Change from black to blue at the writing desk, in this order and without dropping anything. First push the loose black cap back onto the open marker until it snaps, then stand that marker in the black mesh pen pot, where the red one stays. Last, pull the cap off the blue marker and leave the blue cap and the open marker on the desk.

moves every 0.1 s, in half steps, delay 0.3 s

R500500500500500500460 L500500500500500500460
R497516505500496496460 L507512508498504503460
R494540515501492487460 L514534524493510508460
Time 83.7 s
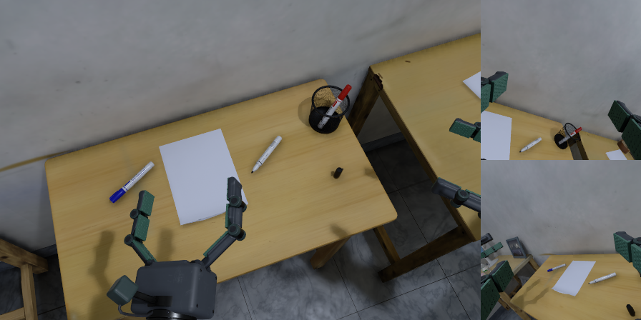C564 R579643325413507548548525584138e706690302 L478638307505507600592460498138e428696204

R490572526500486477460 L526562543488516514460
R485598538500480468460 L534586561482522520460
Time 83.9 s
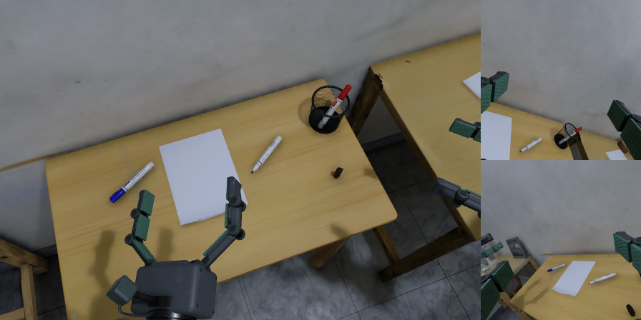C564 R579643325413507548548525584136e706690302 L478638307505507600592460498134e428696204

R482614543500476461460 L541600570478526522460
R482624547499474458460 L542608575477530524460
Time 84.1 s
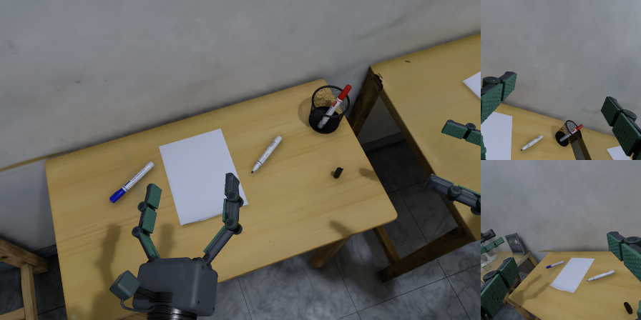C564 R578646326412510546547523585121e706691302 L479640309508509599592462496118e428696204

R482626547499474458460 L545610574477530524460
R482628547499474458460 L544612576477530524460
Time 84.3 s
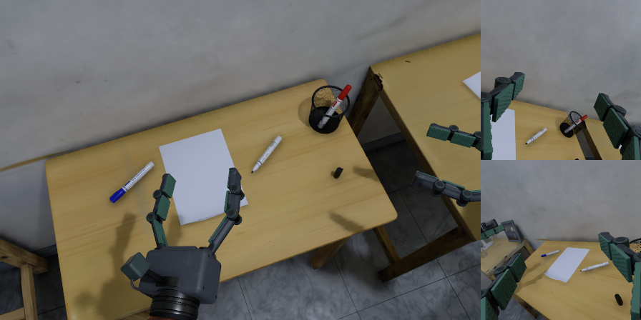C564 R577654329411518541545519587103e706693301 L482647314513515598594467493100e428697205

R482628547500472456466 L547612575476530525500
R482626547500472456500 L546612577476530525500
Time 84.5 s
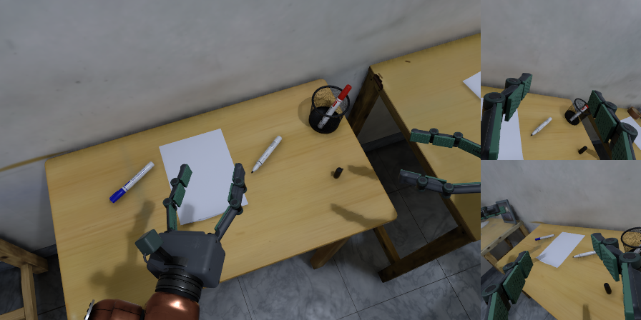C564 R575664333411529535540514591085e705694301 L485656320519522596595473487081e428697207

R482626547500474456500 L546612577476532525500
R482626547502474457500 L544612576476532525500
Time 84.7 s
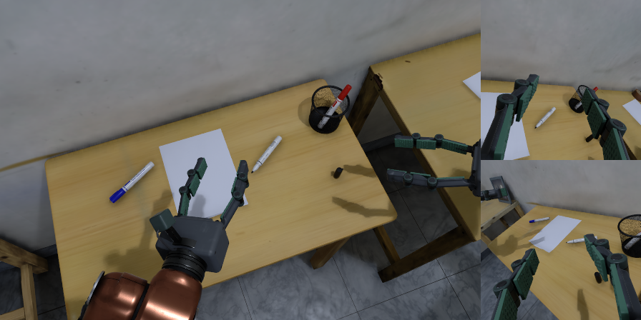C564 R574674337413539528535510593067e704695303 L489665326525529592596478481063e429697210

R485624547501476459500e443510548 L544612576476532525500
R486618545501476459500 L545612574476530525500
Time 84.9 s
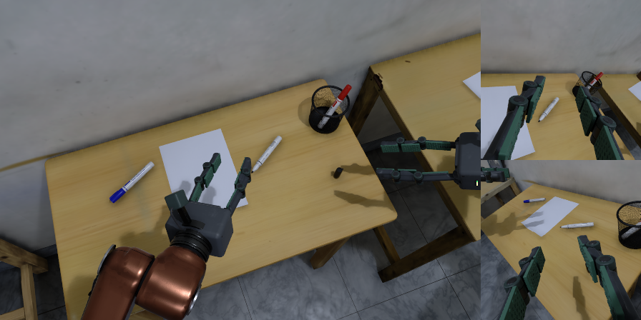C564 R572684341416550521528507596049e701695306 L493674333530537588595483474046e429698215

R488602537499480465500 L547612575476530525500
R490580529500484472500 L547612575476530525500
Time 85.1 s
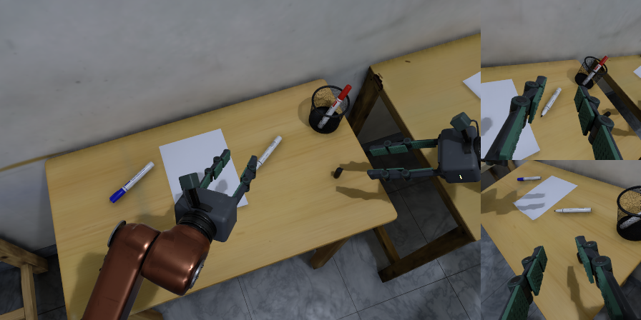C564 R571694345421559516522503598046e697695310 L496683339535545582594488467046e431698222

R493552519501490482500 L543608573479528525500
R497526510502494489500 L541602570480528523500
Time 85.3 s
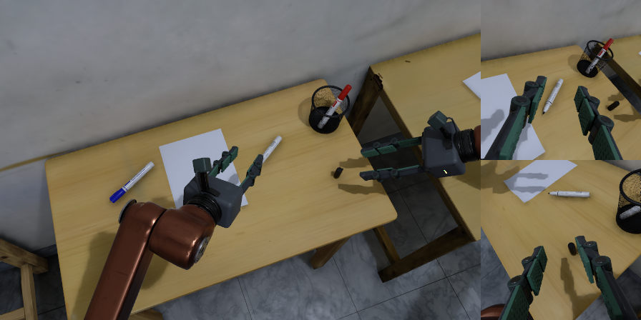C564 R570704348427568510515502599046e693697313 L500692345538553576591492460046e433699229

L535586559482524520500
R500502500 L527568545486518517500
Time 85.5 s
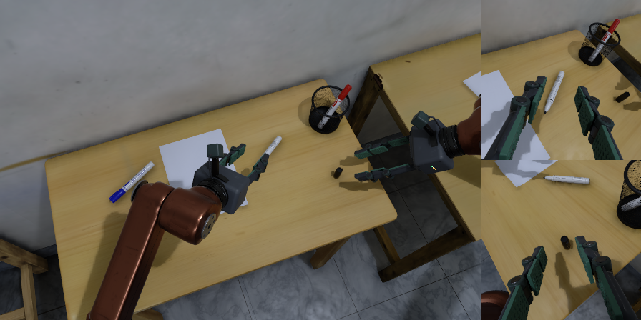C564 R569710351432573507511501599046e688697316 L503701351540560569588495453046e436700237

L518544529491512511500
L510524515
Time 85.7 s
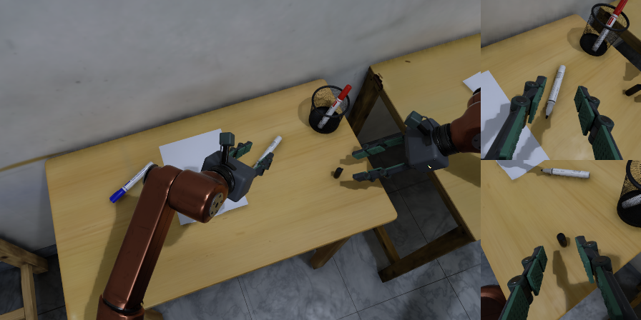C564 R569713352434575506509500600046e687697318 L506709357541567562584498446046e440701245

hold
hold
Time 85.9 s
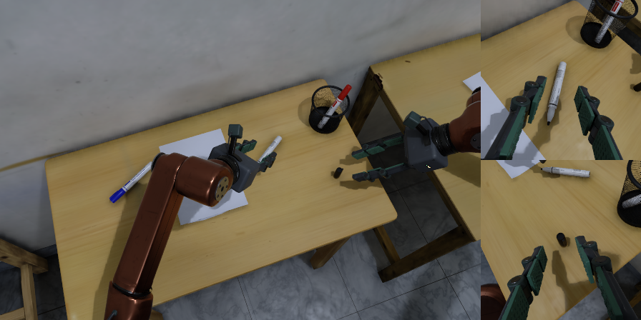C564 R568713352434575506509500600046e686697318 L509714361541571557581499442046e443701251

hold
R498502499500500500490 L502502501500500500490
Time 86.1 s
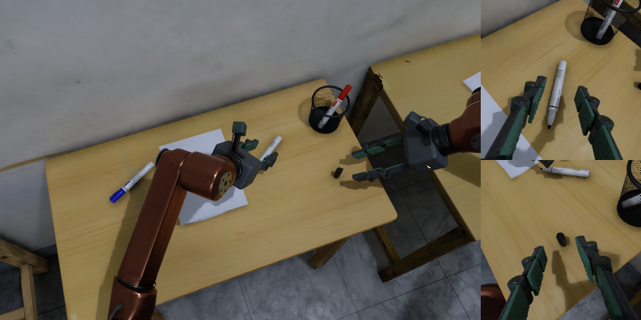C564 R569713352434575506509500600046e686697318 L509716362541572556580500440046e445701253

R488514500 L507516508
R476528502 L512530516
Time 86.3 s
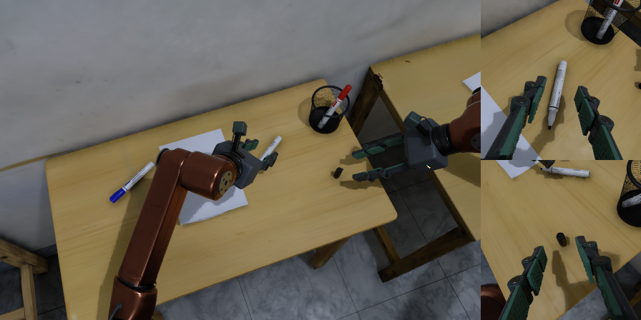C564 R569713352434575506509500600046e686697318 L509717362541572556580500440046e445701253

R466538503 L514542520e519526511
R463542504 L514544520
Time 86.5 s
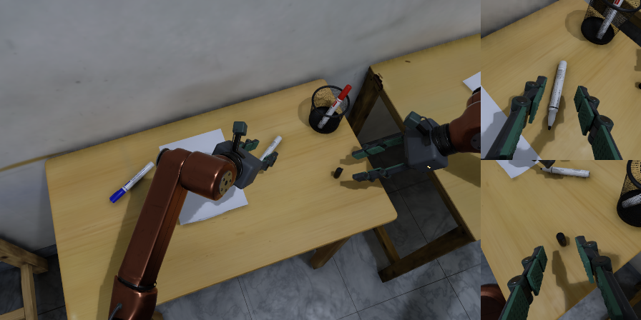C564 R568713352434575506509500600045e686697318 L510717362541572556580500440042e445701254

R467538502 L511540513
R471532502 L507532508
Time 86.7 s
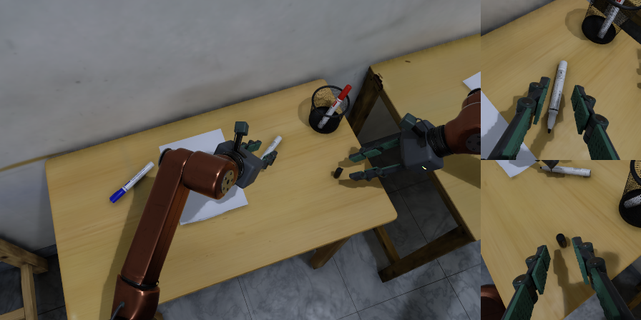C564 R566715352434575506509500600036e685698318 L511719363541572555580500440036e446702254

R477526500 L504520505
R481522501
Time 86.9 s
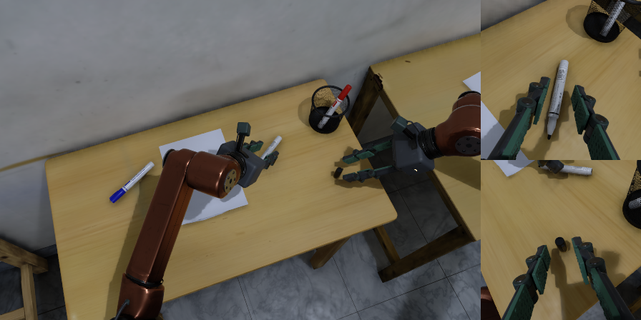C564 R563719352434575506509500600036e683700319 L512723365541572555580500440036e447704255

R488514500 L500504500
R493508500
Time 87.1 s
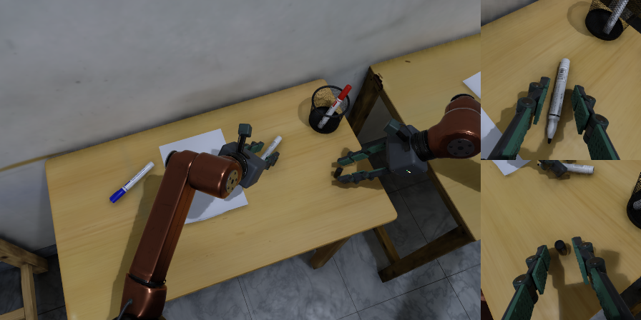C564 R561722352435575506509500600036e681702320 L512726366541572555580500440036e448706255

hold
R498500499500500500464 L500500500500498500464
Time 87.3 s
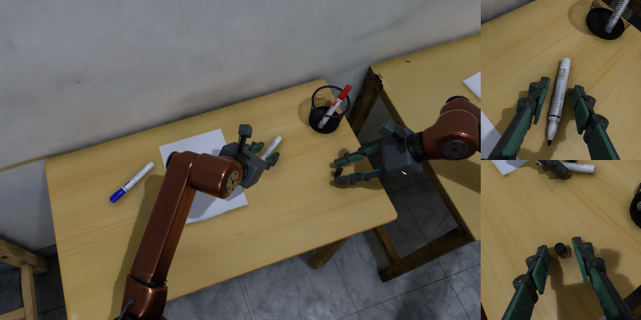C564 R560723353434575506509500600036e680703320 L512726366541572556580500440036e449707255

hold
hold
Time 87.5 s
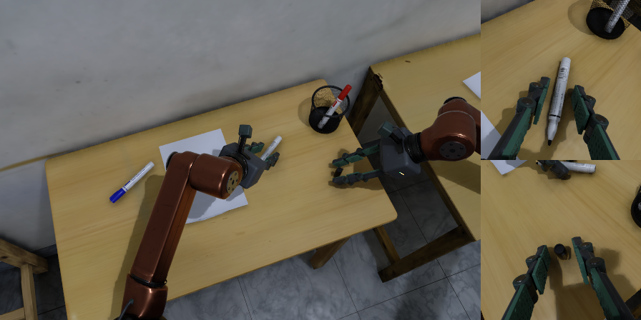C564 R559724353434575506509500600036e679703320 L512727366541572556580500440036e449707255

hold
hold
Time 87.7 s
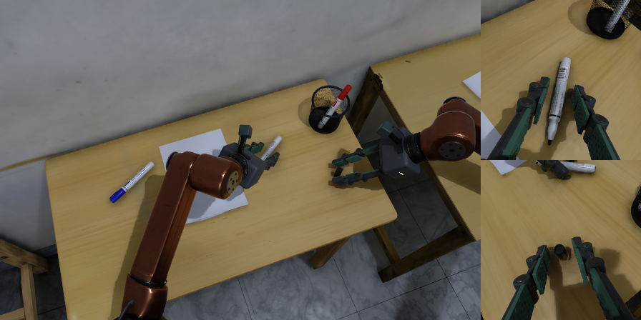C564 R559724353434575506509500600033e679703320 L512727366541572556581500441034e449707255

hold
hold
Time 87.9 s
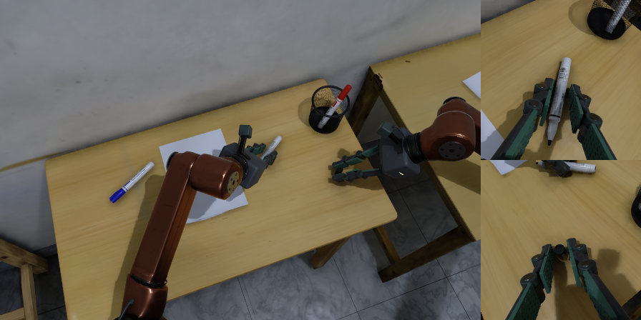C564 R559724353434575506509500600018e679703320 L512727366541572556581500441020e449707255

hold
hold
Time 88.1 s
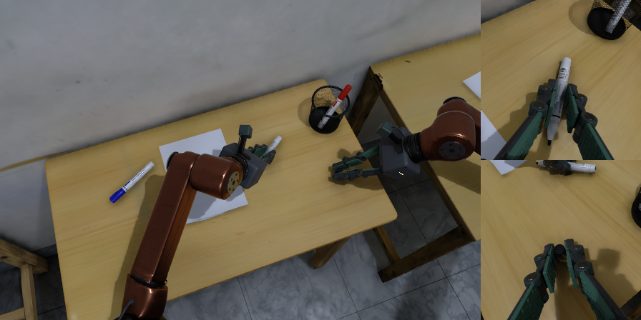C564 R559724353434575506509500600015e679703320 L512727366541572556581500441014e449707255

hold
L501470498
R501494498 L505444496497500501500
R501472498 L520422489489494496500
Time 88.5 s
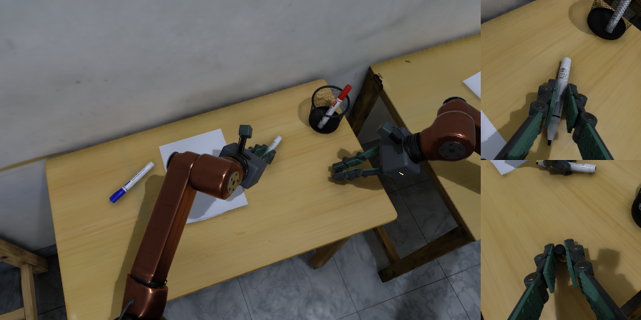C564 R559724353434575506509500600015e679703320 L512727366541572556581500441014e449707255

R501442494503500499500 L540420482477488491500
R505412480511498497500 L557434473469482487500
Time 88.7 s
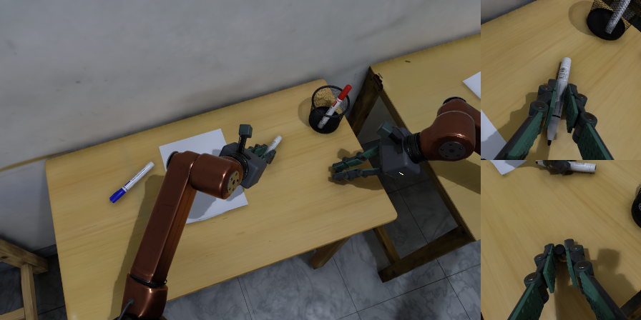C564 R559724353434575506509500600015e679703320 L512725366541572556581500441014e449706255

R506394462518496492500 L566450469465478485500
R512388440530492487500 L570464466461476484500
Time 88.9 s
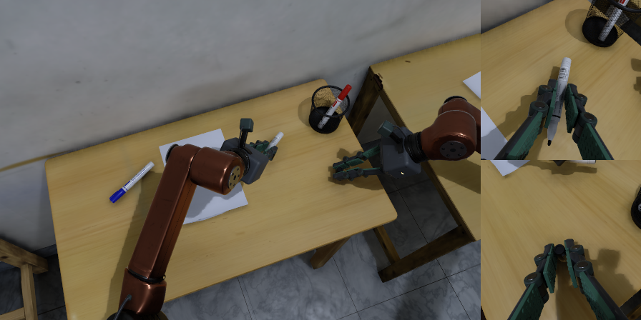C564 R559722352434575506509500600015e679703320 L514719365541573554582497442014e448703257

R512392426537490484500 L572470467461476484500
R512402426540490482500 L572472472461476484500
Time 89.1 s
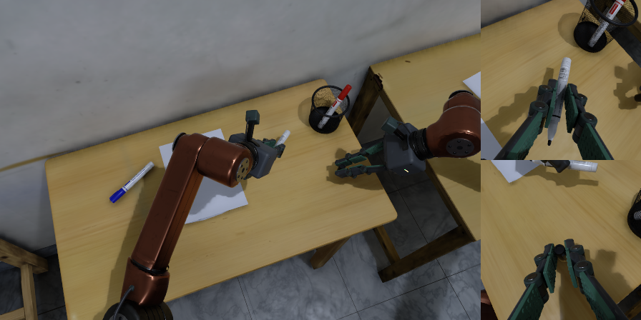C564 R559715351435576508509497600015e679700322 L518714363541577550584489447014e450699261

R507410435543490481500 L570474475461476484500
R502420453543490481500 L567478481462476483500
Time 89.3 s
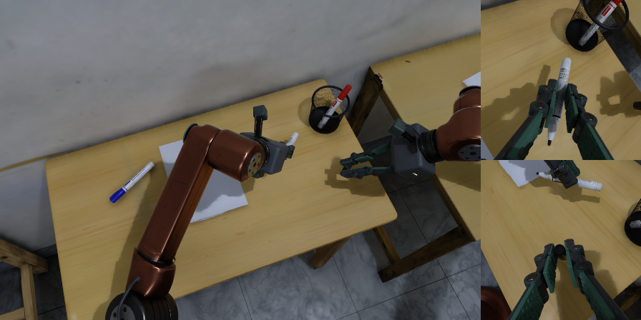C564 R560706346437577513506489599015e679694324 L524711360541580544587480455014e452696265

R494428471543488481500 L565482487460476482500
R486440492543488481500 L560486495462476483500
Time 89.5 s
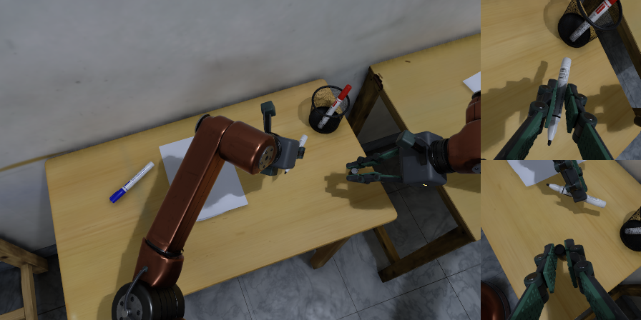C564 R561698340441578520503477597015e679686326 L530709358542582538589472463014e455694269

R479450509543488481500 L561488503462476483500
R475460523542490483500 L557494510462476483500
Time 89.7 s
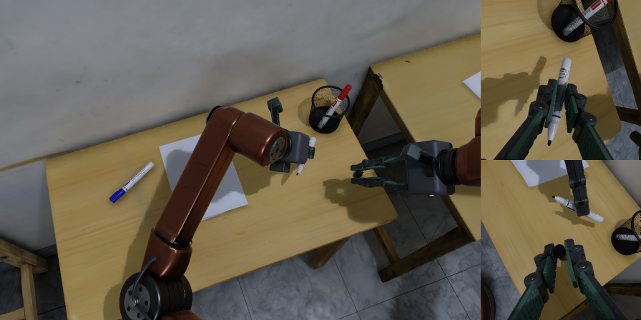C564 R561692336444578529499465594015e676679328 L535707357543584532589464473014e459692273

R478470531539492483500 L555498518462476483500
R486488536530494487500 L551500524462474483500
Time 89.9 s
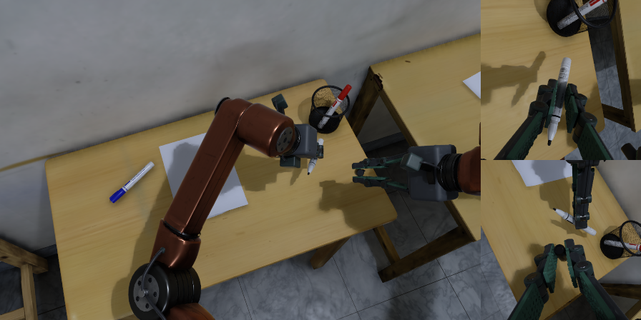C564 R560687336447577536494454589015e672674331 L540706356546585526589457483014e462690277

R496508535518496492500 L550504529462474483500
R501514526509498496500 L548504532462474485500
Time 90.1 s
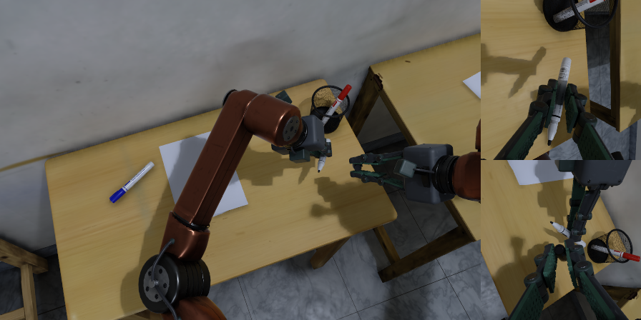C564 R558684338450575543488445583015e668670333 L544706357548585519587452494014e467689281

R503510515 L549506535462476485500
L545504535465476485500
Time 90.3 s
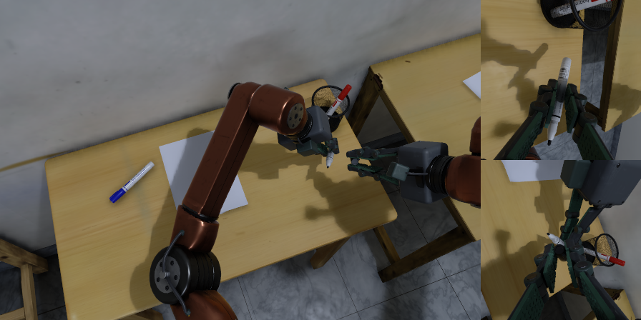C564 R557683341452573549485438577015e665667334 L548706359551585513585448506014e472688284

L540502527467478486500
L526490510476482489500
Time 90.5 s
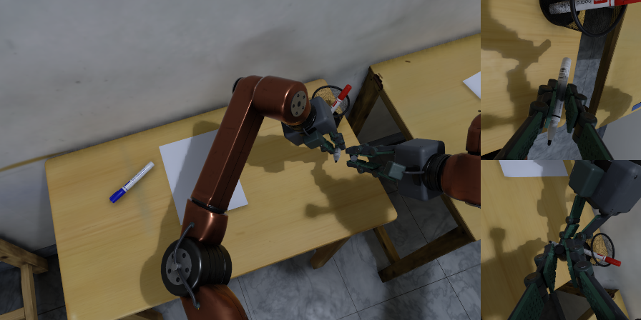C564 R557685343453573550484437576015e666668334 L552706362554584508582445517014e477687287

L513478494483488493500e517500507
L503478488493494496500e502502501
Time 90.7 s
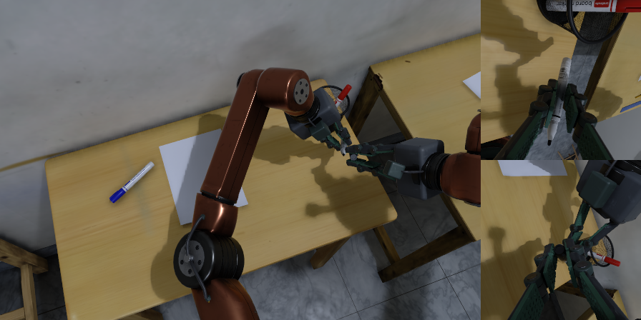C564 R557685344453572550484437576015e666668334 L556707365557582503578444528014e482686290

hold
L500494496
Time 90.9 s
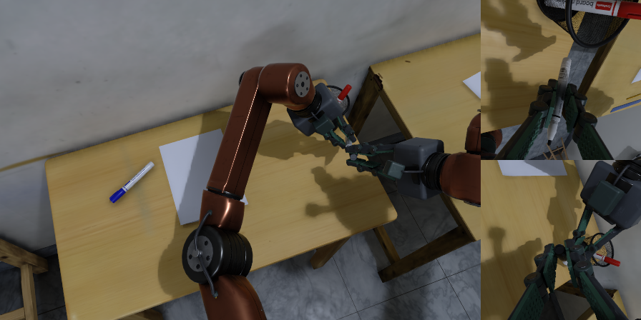C564 R557685344453572550484437576015e666668334 L558706366560580500575444536014e486685292

hold
L501498498
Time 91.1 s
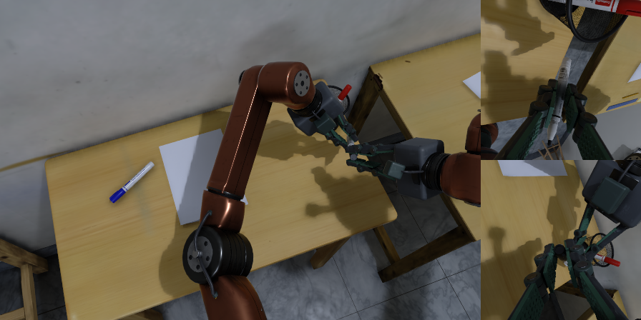C564 R557685343453572550484437576015e666668334 L558704365561579499574444538014e487685292

hold
hold
hold
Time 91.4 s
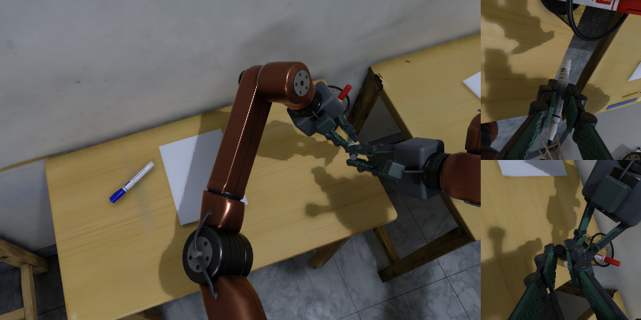C564 R557685344453572550484437576015e666668333 L558704364561579499573444538014e487685292

R499498497
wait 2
R504510509
R507524520
R510534531
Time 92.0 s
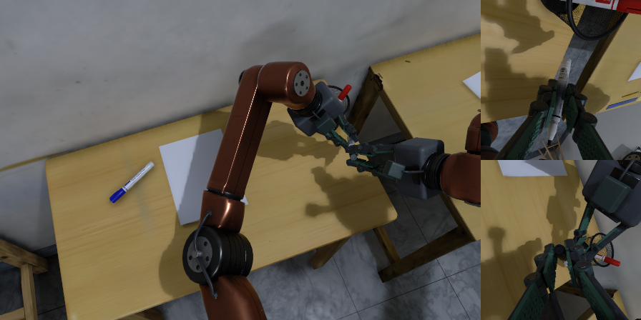C564 R557685343453572550484437576015e666668334 L558704364561579499573444538014e487685292

R512538535
R512534532502500501500
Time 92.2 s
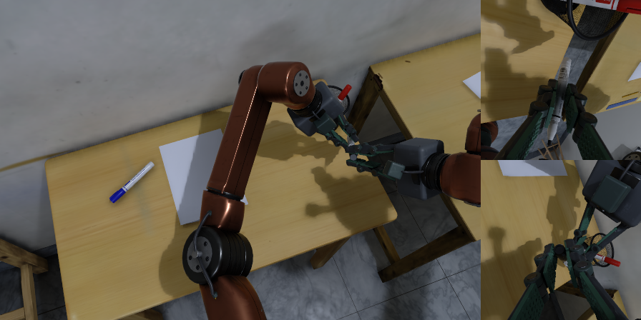C564 R557685344453572550484437576015e666668333 L558704364561579499573444538014e487685292

R510528527
R507522520
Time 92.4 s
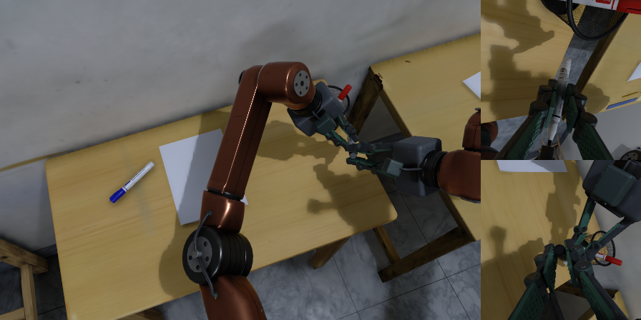C564 R558688347453573550484437576015e668670333 L558704364561579499573444538014e486685292

R506518517
R503512511
